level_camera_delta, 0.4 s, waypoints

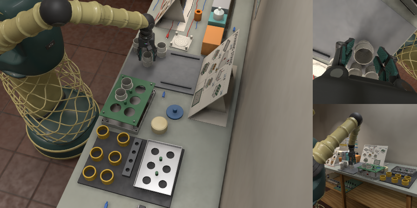R -57 1265 1219, 0 100 0, -100 0 7, 65. Camera 1354, -1 82 58, 100 1 0

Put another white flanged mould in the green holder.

R500502499500500500500
